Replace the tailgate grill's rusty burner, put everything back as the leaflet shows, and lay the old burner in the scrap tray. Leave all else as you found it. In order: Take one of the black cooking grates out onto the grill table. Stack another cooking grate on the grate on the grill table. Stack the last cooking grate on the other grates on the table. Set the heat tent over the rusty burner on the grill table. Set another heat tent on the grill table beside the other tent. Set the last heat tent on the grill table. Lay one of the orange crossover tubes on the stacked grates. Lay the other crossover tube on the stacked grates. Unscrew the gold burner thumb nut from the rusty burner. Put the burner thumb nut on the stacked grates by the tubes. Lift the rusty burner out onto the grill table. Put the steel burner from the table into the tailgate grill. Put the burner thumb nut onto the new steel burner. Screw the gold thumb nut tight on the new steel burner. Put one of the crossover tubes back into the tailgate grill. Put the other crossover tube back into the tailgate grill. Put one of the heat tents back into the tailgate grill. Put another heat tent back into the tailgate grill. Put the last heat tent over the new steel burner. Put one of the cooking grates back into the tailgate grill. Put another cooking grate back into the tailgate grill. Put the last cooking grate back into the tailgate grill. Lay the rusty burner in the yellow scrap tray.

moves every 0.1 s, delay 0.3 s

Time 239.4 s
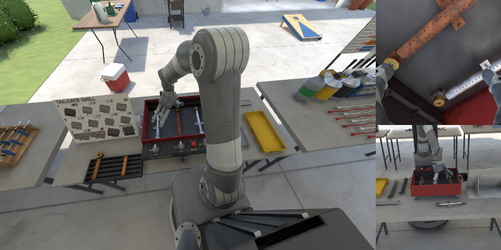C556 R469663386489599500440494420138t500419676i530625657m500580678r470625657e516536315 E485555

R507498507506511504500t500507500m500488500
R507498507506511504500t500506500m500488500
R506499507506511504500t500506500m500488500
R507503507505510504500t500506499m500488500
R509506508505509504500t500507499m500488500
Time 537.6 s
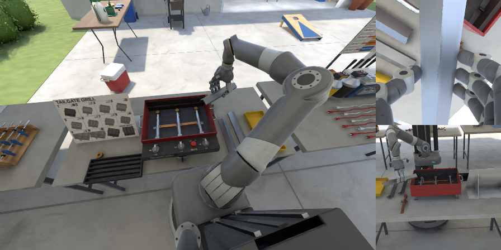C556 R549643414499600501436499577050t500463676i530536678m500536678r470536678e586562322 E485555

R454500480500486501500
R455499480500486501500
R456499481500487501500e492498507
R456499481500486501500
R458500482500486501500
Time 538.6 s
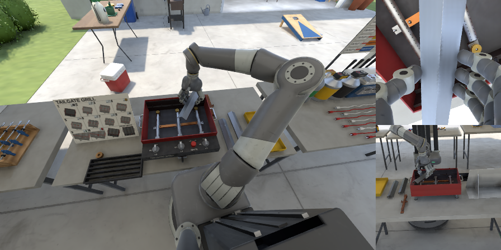C556 R501643393497600501406497535050t500463676i530536678m500536678r470536678e576559328 E485555

R465501485500491502500
R465500486500491502500
R464499486500490501500
R464500486500490501500e482504514
R464501486500491502500
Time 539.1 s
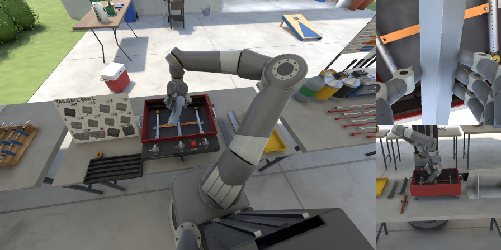C556 R481644384495600500402495517050t500463676i530536678m500536678r470536678e567559335 E485555

R465501486500491502500
R464501486500490501500
R464502486500490501500e477506513
R467502487500491502500
R481500492
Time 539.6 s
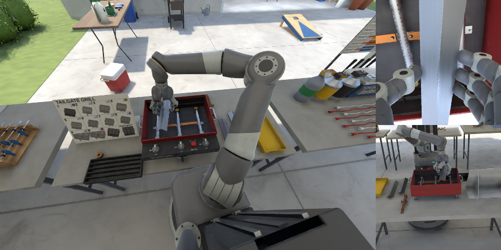C556 R461645377493600499400493498050t500463676i530536678m500536678r470536678e554561342 E485555

R494499497500498501500
hold
hold
R500505498
R501509497501501501500
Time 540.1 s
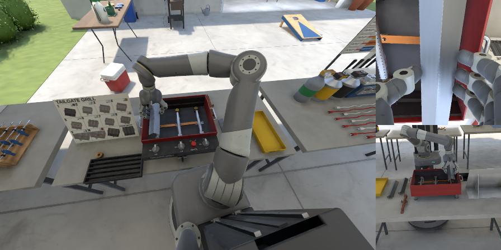C556 R449646372492600498401492487050t500463676i530536678m500536678r470536678e548563345 E485555

R501511498
R500510498501500501500
R500506499
R500501500
hold
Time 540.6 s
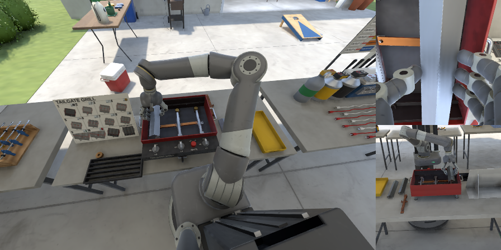C556 R449650371491600499401491488050t500463676i530536678m500536678r470536678e549564346 E485555

hold
R500500502
R501501503
R500503502
R500504501
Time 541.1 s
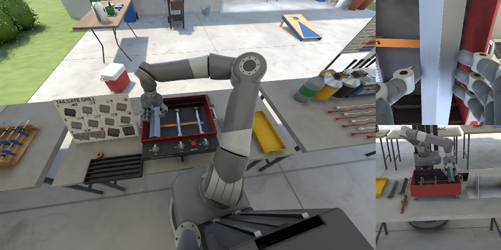C556 R449651372490600500401490488050t500463676i530536678m500536678r470536678e550565346 E485555

R500504500
R500504499
R500503499
hold
hold
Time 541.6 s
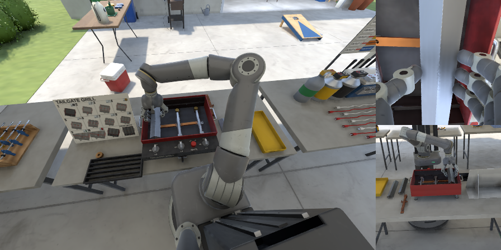C556 R449653372490600500401490488050t500463676i530536678m500536678r470536678e549566347 E485555

hold
R500503500e500504503
R500507500
R501508500
R501508500
R501508500
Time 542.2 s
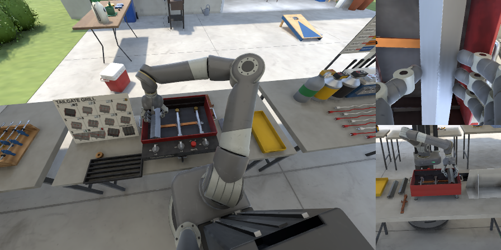C556 R449655372490600500401490488050t500463676i530536678m500536678r470536678e549567348 E485555

R500507500
R500504499
hold
hold
hold
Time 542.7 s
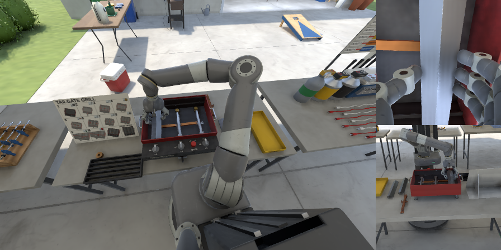C556 R449660372490600500401490488050t500463676i530536678m500536678r470536678e549569349 E485555

hold
R500501500
R500503500
R500505500
R500505500
R500503500
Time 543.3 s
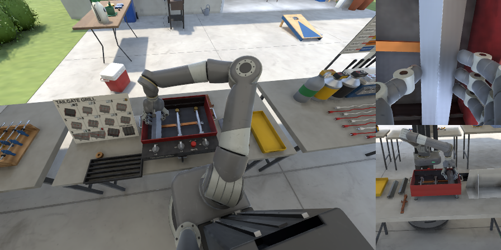C556 R449661372490600500401490488050t500463676i530536678m500536678r470536678e549569349 E485555

R500502500500500499500
R500502500
R500502500
R501503500m500490498r500488497
R500506500500500500500
